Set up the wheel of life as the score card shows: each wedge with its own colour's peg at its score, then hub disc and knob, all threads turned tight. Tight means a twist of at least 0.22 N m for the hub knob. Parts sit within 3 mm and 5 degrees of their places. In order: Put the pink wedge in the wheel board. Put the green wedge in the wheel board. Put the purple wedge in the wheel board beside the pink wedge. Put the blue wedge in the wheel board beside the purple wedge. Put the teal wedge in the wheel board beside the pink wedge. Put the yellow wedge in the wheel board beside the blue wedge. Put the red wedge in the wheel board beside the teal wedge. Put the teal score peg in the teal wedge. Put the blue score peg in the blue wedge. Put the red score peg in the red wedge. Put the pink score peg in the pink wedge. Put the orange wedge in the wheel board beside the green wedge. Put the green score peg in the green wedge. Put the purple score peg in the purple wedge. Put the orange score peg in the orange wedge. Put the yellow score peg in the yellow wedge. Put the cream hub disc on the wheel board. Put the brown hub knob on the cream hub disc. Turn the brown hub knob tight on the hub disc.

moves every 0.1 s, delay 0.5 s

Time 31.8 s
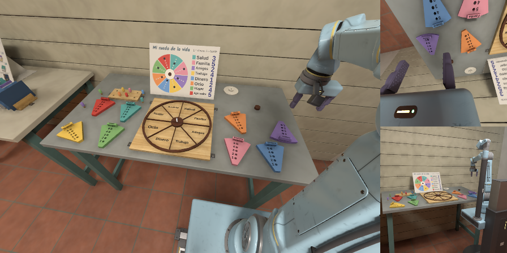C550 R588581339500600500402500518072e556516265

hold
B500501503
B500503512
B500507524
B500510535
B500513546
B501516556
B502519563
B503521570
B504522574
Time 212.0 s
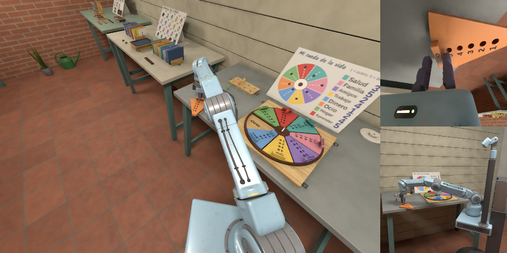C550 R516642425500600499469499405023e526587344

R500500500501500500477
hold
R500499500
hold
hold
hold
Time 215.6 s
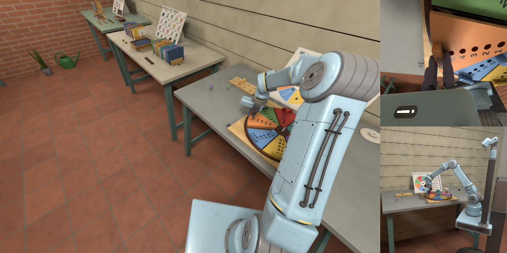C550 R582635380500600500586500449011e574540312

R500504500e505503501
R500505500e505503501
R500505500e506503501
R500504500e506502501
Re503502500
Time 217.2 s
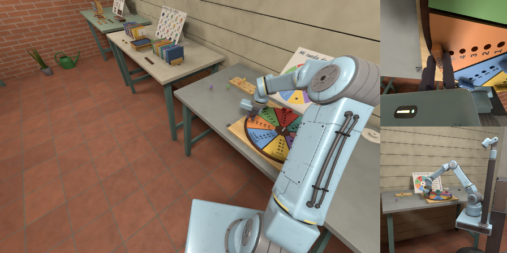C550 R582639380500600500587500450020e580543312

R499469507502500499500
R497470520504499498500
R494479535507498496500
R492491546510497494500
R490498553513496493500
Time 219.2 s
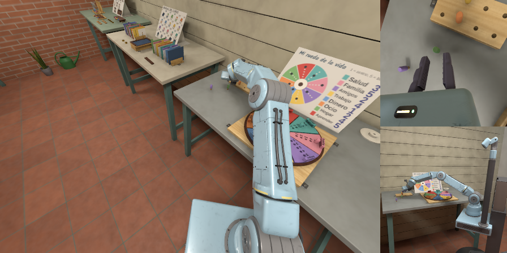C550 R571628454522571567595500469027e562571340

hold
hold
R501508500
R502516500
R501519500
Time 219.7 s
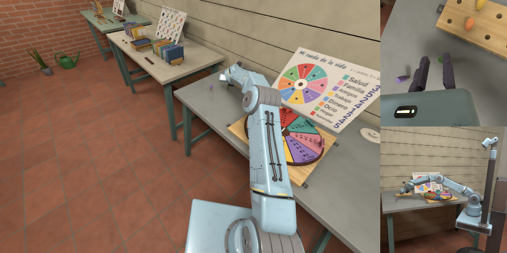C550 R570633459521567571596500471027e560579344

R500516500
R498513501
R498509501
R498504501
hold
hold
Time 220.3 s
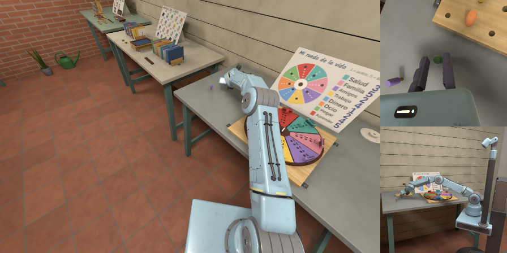C550 R570639459521567571596500471027e560581345

hold
R500500500500500499473
hold
hold
hold
hold
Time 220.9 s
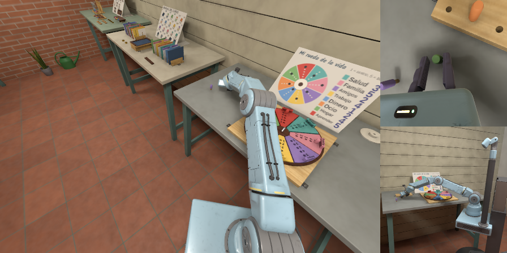C550 R570643460521567571596500471027e559583346

hold
R500493499
R501479498500502500500
R506468490500506500500
R513467476500511501500
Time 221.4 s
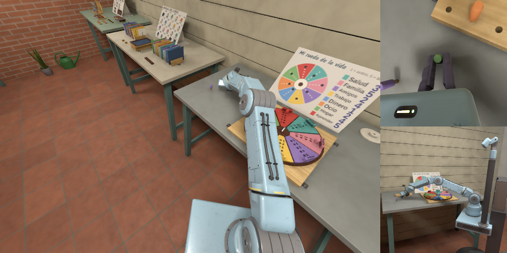C550 R570643460522567571596499471015e559583346

R520474464500515500500
R525483458500518500500
R528491454500520500500
R529496452500521500500
R529500451499522500500
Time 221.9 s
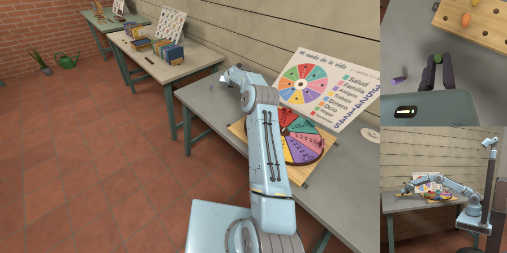C550 R571633456526567570594500465014e558578343

R528501451499523500500
R529501451499524499500
R528501452500523499500
R528501451500522500500
R527501452499520500500
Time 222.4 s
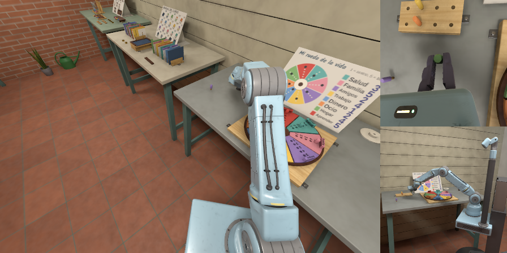C550 R585626432548567557577501436015e549557332

R527501454499518500500
R525502457499515500500
R519506467500510500500e497496496
R510515482500505500500
R503517494
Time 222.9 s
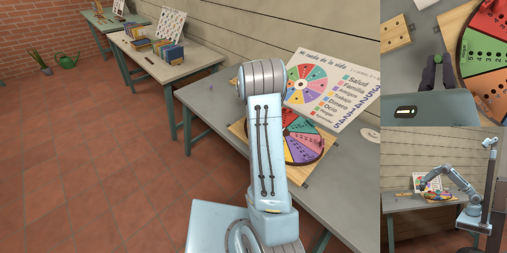C550 R600626406567567533544501410015e542549325

hold
R500501500
R500500500
hold
R500502500
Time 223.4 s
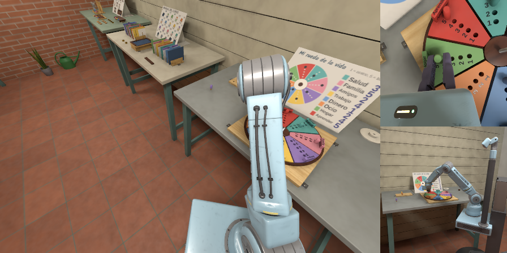C550 R609631389572567519526500403014e541546322

R500504501
R499505501
R500506501
R500506500
R500507500
R499507500
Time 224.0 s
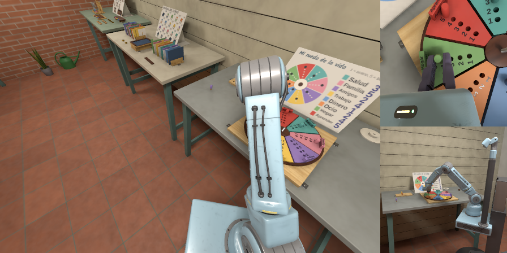C550 R609632389572567520526500403014e540547323

R500507500
R500506500
R500505500
R500503500
R500501500
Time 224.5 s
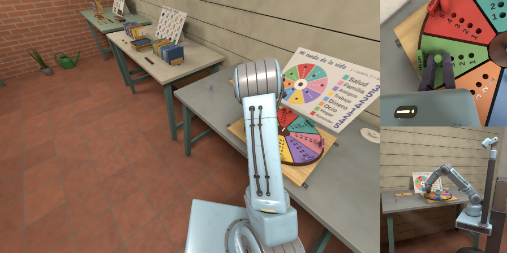C550 R609635389572567519526500403014e540549325

hold
hold
R500500500500500500512
hold
hold
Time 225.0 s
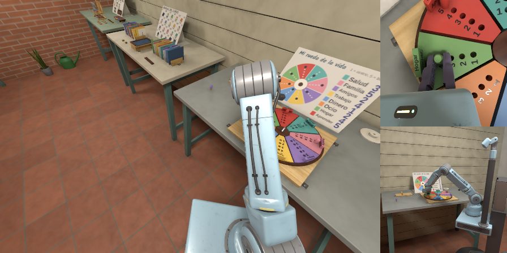C550 R609638389572567519526500403014e539551326

hold
R500492500
R500477499
R499463500
R496456504500499500500
R487464514499496500500
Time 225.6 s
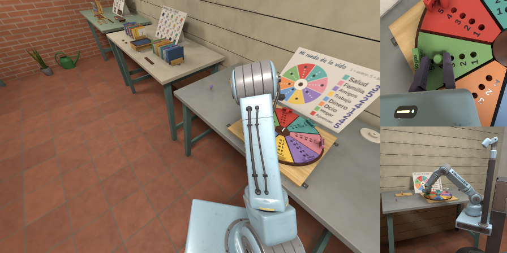C550 R609638389572567520526500403027e539551327

R473482527499492500500
R463496537500488500500
R460500540500486500500
R461500540500485500500
R461501540500484500500
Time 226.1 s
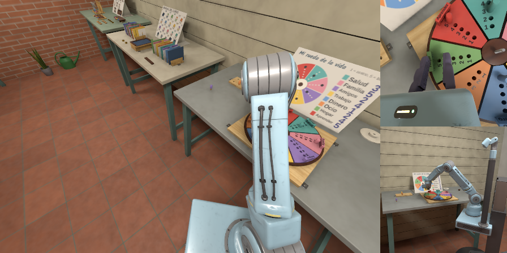C550 R608622391571567521527500404027e542543320

R460500540501482500500
R460500540501481500500
R460500540500481500500
R460501541500481500500
R460501541500481500500
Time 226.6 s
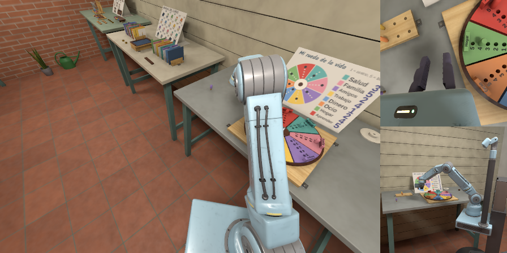C550 R588619411564567537550499413027e539545321

R461501540500481500500
R461504540501482500500
R462508539501484500500
R463514537500485500500
R468521533500486501500
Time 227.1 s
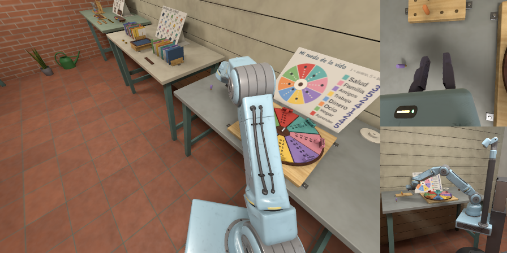C550 R566620433548567556576499435027e538553328

R477526525500489501500
R486528515501492500500
R494521506501495500500
hold
R501502500
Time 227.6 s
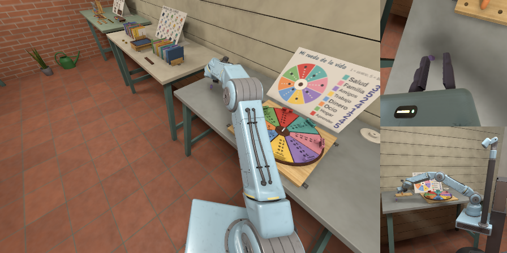C550 R546624454529567568592499461027e540568339

hold
hold
hold
R501507500
R502514500
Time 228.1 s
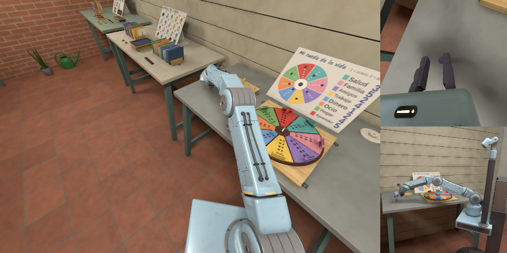C550 R541634460522567571596500471027e540580344

R501518500
R500516500
R498512500
R497509501
hold
hold
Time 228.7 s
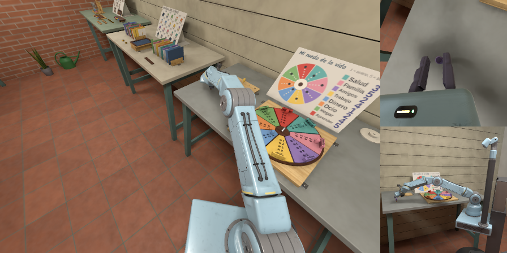C550 R541637459522567571596500471027e540581345

hold
hold
R500501500500499500473
hold
hold
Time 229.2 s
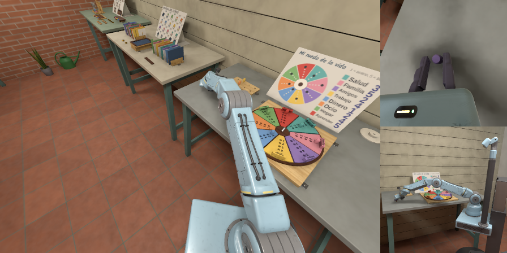C550 R540643460522567571596500471027e539585346

hold
R500497500
R501484499500502500500
R503471495500503500500
R511467483500506500500
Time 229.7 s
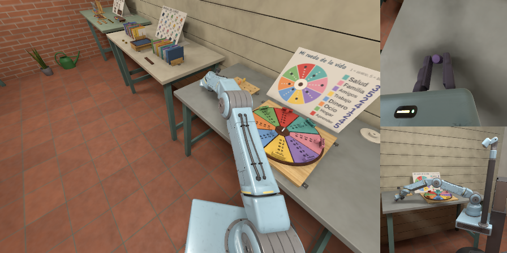C550 R540643460521567571596500472016e540584346

R522471470500509500500
R528480460499511500500
R530489457499512500500
R532495455500513500500
R532498454500514500500
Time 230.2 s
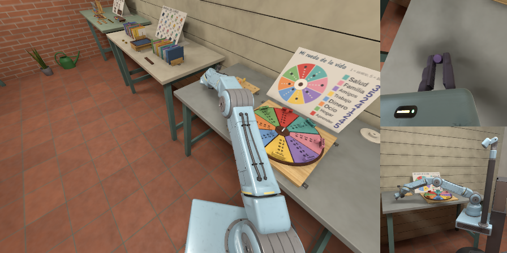C550 R541637459523567571595500470014e540581344

R532500454499515499500
R532501454499516499500
R532501454500517500500e485485483
R533501453500517500500e486487484
R532501454499517500500
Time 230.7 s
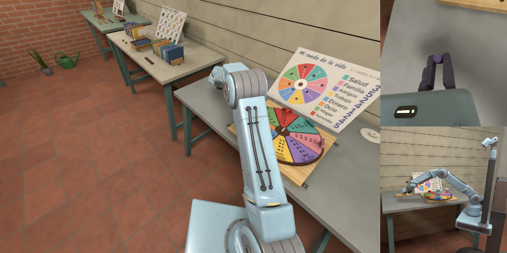C550 R555627438536567565587500452014e537557331

R532501454499517500500
R532501454500517500500
R532500453500518499500
R532501454499517499500
R532501454499517500500
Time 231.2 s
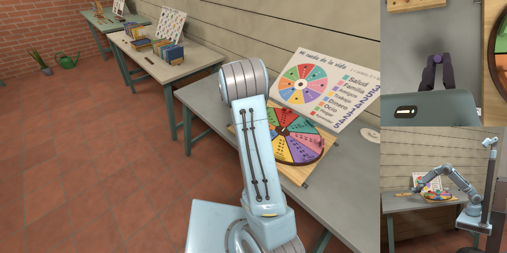C550 R572627413553567552570500428014e529546320

R532500454500517500500
R532500454500516500500
R531500455499515500500
R532500453499515500500
R531500454500514499500
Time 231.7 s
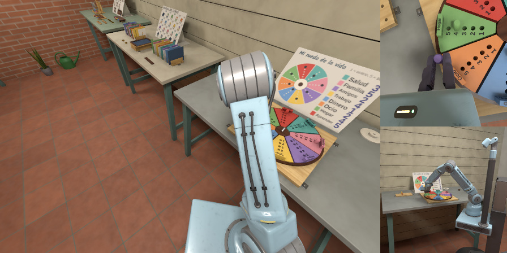C550 R590627388567567533544500410014e528541314

R531501455500513499500e505497498
R529502458500511500500e506499500
R526504463500509500500
R520509471500507500500
R513514481500505500500
